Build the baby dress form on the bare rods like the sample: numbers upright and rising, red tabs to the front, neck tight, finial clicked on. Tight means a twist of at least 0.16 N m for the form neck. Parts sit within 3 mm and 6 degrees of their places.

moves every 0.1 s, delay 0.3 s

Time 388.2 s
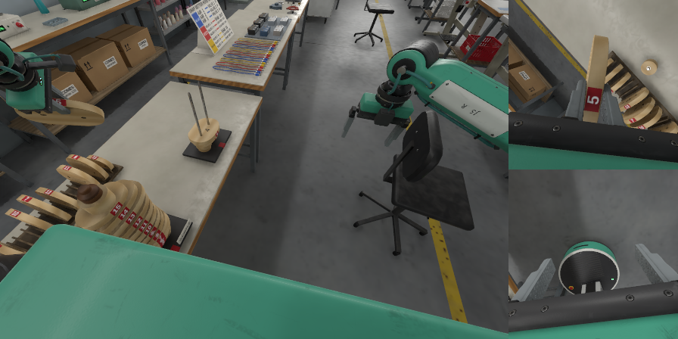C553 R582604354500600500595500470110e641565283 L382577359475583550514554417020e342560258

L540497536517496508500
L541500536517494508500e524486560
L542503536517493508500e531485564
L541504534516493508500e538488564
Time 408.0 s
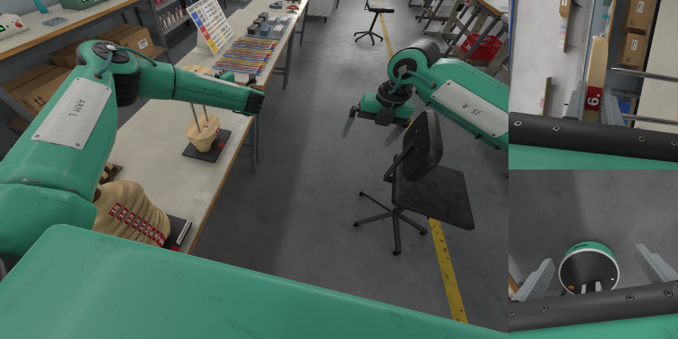C553 R582604353500600500595500470110e641565282 L457594421421500561499600500020e428551345

L499506499501500500500e507503501
L499513499501501500500e510501501
L500517499e513500501
L500519498e517502502
L500523498e516510502
L499529498
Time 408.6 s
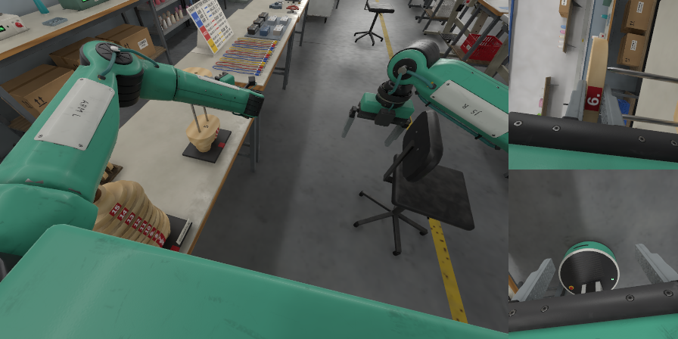C553 R582604353500600500595500470110e641565282 L456597421421500562500600500020e429551345

L499537499
L499545499
L500550499
L499550499
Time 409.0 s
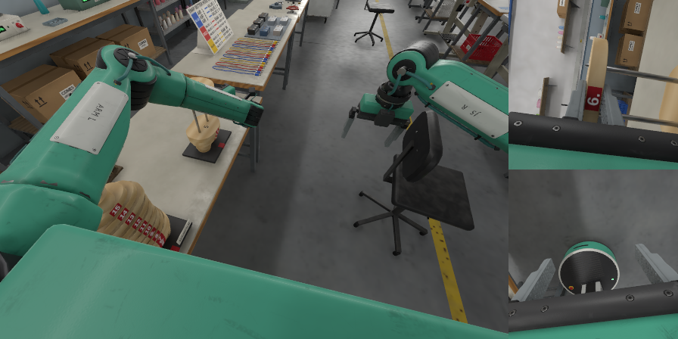C553 R582604353500600500595500470110e641565282 L456608421421500562500600500020e434555346

L499545499
L499539499
L500530499
L500520499
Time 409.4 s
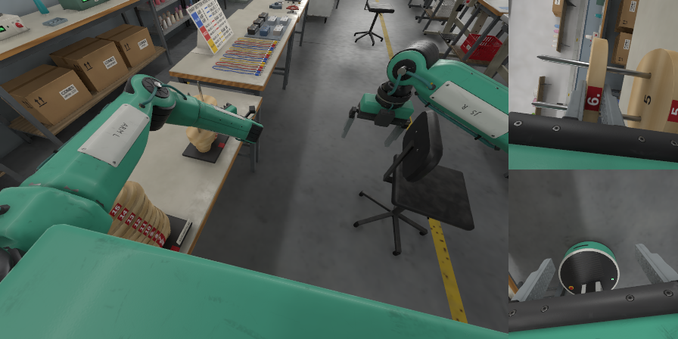C553 R582604353500600500595500470110e641565282 L456629421421499561500600500020e440570345

L499509499
L499502499
hold
hold
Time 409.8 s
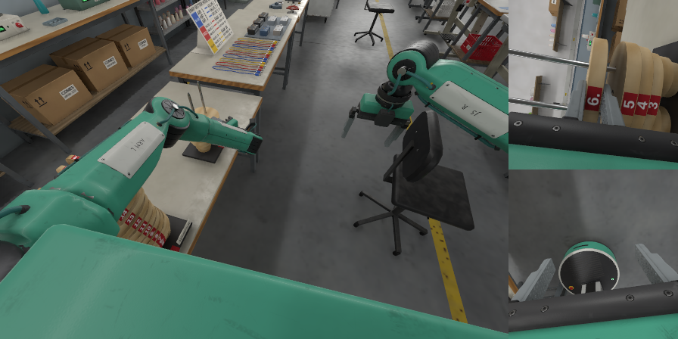C553 R582604353500600500595500470110e641565282 L456643421421500561500600500020e445581343

L499498499500500500514
L499498499500500500506
hold
hold
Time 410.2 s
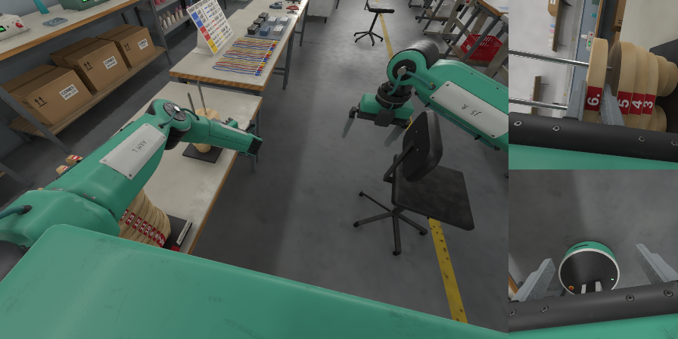C553 R582604353500600500595500470110e641565282 L456644421421500562500600500020e445581343

L504495497
L512496495
L520496493
L527496491
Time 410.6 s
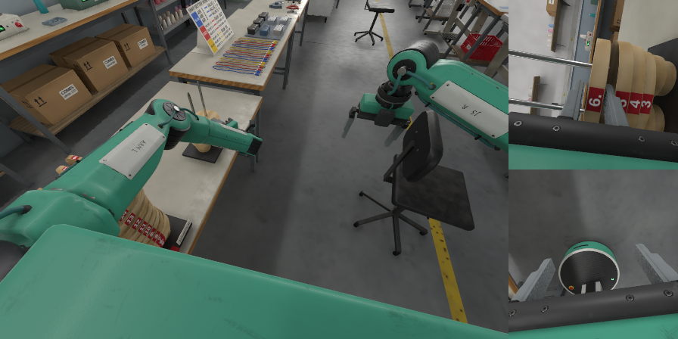C553 R582604353500600500595500470110e641565281 L456644421421501562501600500027e445581342

L528495490
L519494491500501500500
L507493491498502499500
L497488489495504498500
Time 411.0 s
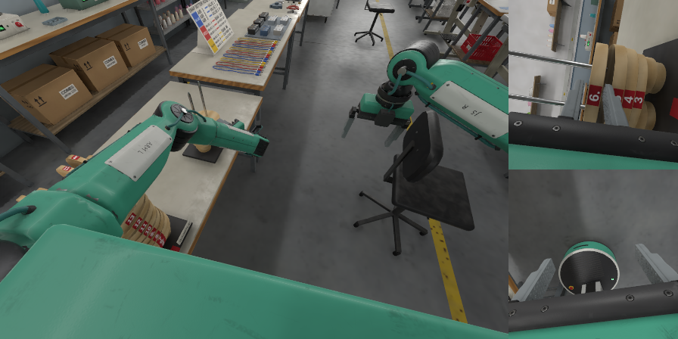C553 R582604353500600500595500470110e641565281 L465644419421500562501600500026e450582342

L488479486492506497500
L481471482490509496500
L476466480488510494500
L472465478486510494500
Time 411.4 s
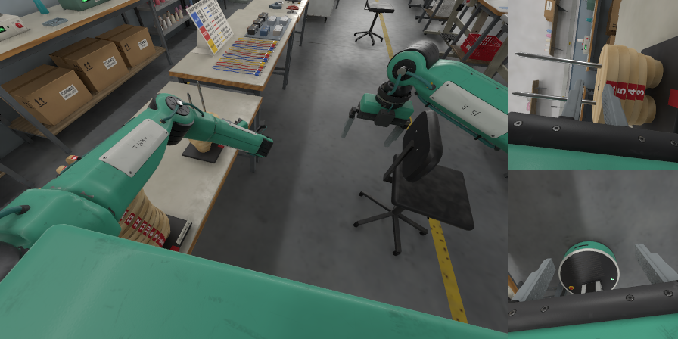C553 R582604353500600500595501470110e640565282 L467640415424505565502600495026e448578343

L469465476486511494500
L467467475486511493500
L466470474486511493500
L464473474486511493500
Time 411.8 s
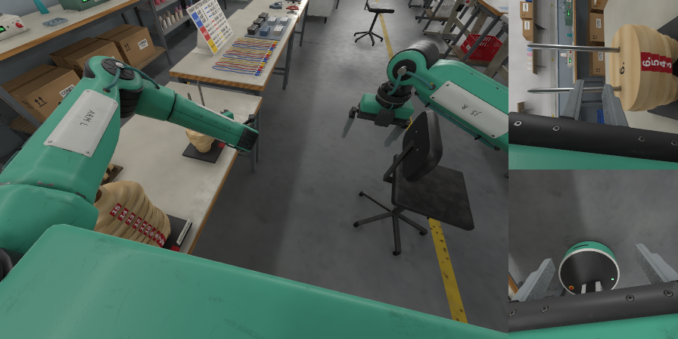C553 R582604353500600500595501470110e641565282 L457626407436523573507597477026e425558345

L462477473486511493500
L460480472486511493500e427493450
L459483471486511493500e427509442
L457487472486510493500e430519435
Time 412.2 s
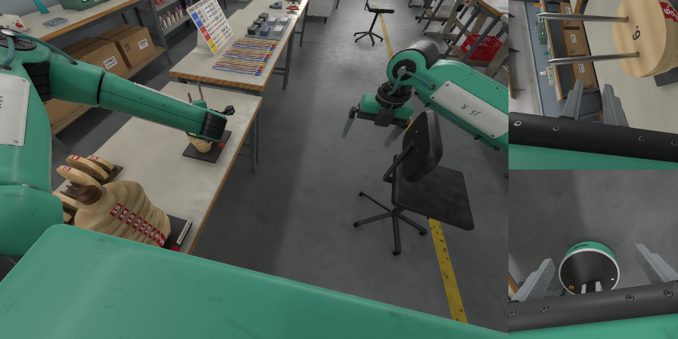C553 R582604354500600500595500470110e641565282 L443613396452543576511589456026e396542334

L456491473487510493500e442519433
L455496472489510493500e450523429
L455500473490509493500e459528429
L454504474490509494500
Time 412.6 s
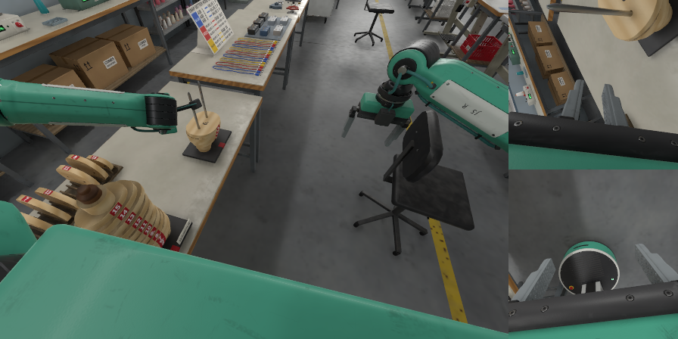C553 R582604354500600500595500470110e641565282 L425607385469563572511577437026e366543310

L453507474490508494500
L454510475490508494500
L454512475490508494500
L454513475490507494500
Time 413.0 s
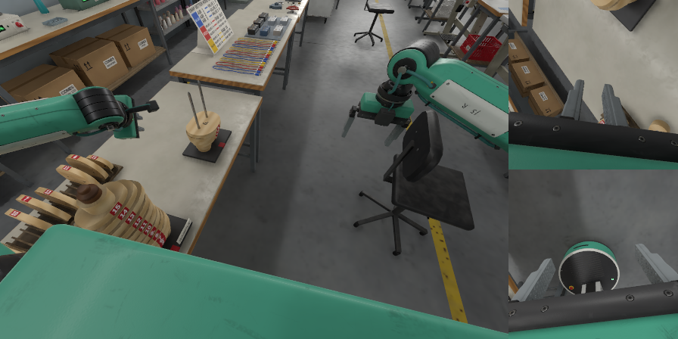C553 R582603354500600500595500470110e641565282 L406607374485575564508566425026e347554279

L453513475490507494500
L454512476490508495500e500514466
L454512476490508495500e501512472
L454512476490508494500e502509479
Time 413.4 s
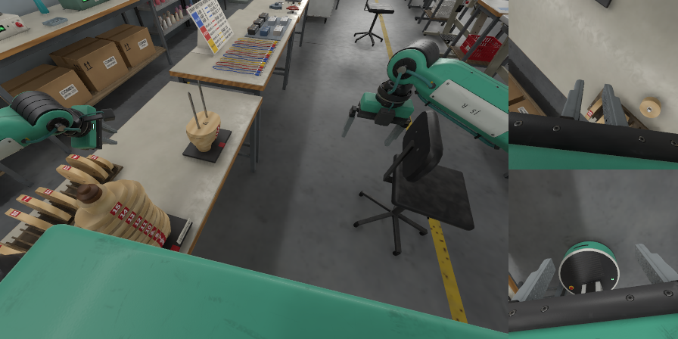C553 R582603354500600500595500470110e641565283 L386613364499585553506553415026e342564254

L453512475489508494500e502506486
L453512475489508495500e501502492
L453512475489508495500e500500497
L454511476489509495500e499497504
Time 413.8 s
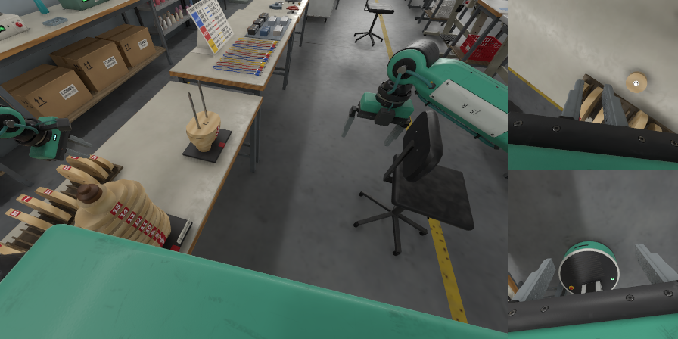C553 R582604354500600500595500470110e641566283 L366618354513591540499540408026e343570241

L453511476489509495500e499497508
L452511475489509495500
L452511475488508495500
L453512475488508495500
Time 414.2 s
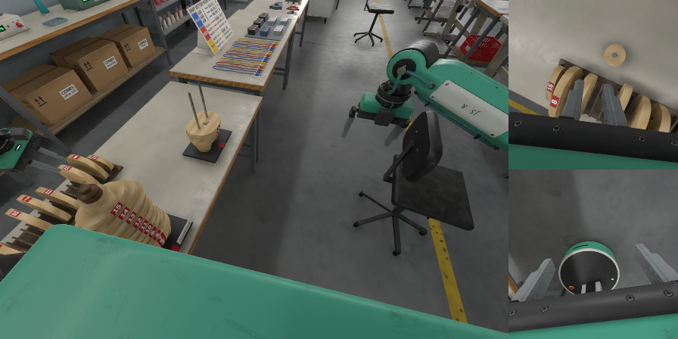C553 R582604354500600500595500470110e641565283 L345624344524594523490526404026e343571238

L456510477489508496500
L461509480490508497500
L467507483491507498500
L477504487494504499500
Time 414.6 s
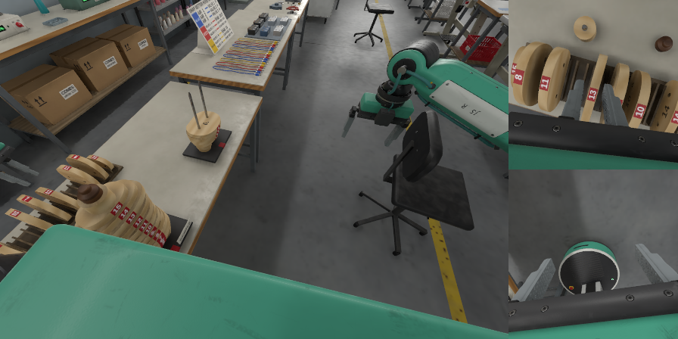C553 R582604354500600500595500470110e641565283 L325629334534594504480511403026e343567245

L486502492496502499500
L494500496498501500500
hold
hold
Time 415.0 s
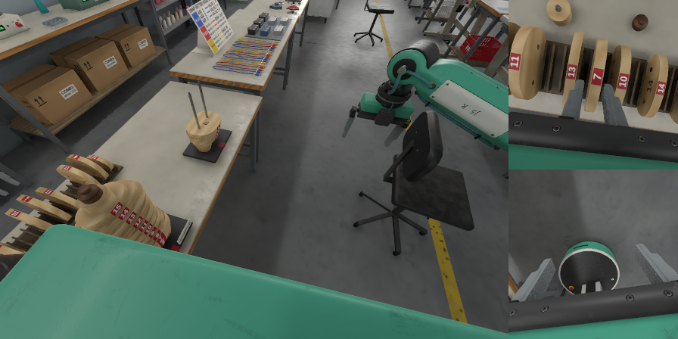C553 R582604354500600500595500470110e641565282 L313632328538592491472502404026e343563256

hold
hold
L502499498
hold
L502498499
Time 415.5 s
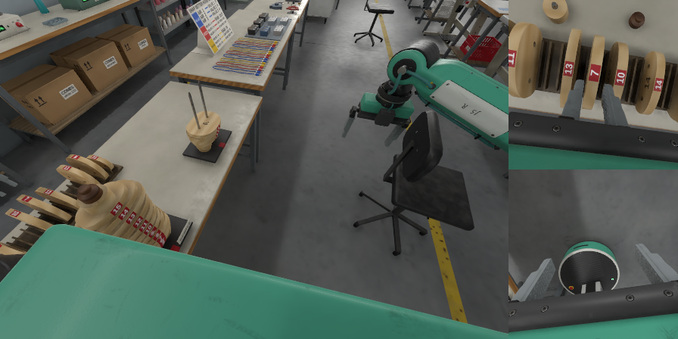C553 R582604354500600500595500470110e641565283 L312632328538592490472501404026e343562258

hold
hold
L501499498
L502502498500500500507
